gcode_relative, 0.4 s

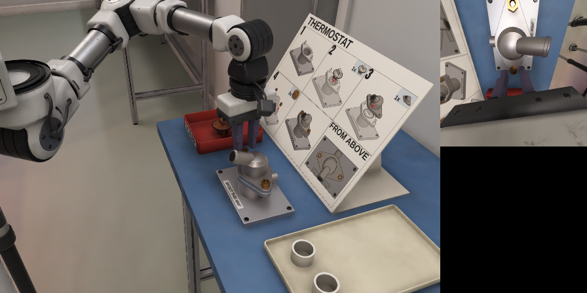R 624 -144 93, 0 -1 -100, -100 -1 0, 24. Camera 231 -688 568, 42 69 -58, 86 -52 0

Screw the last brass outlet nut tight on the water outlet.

G91 G1 X-0.7 Y-0.2 Z36.5 A0.0 B0.0 C0.0 S32.2
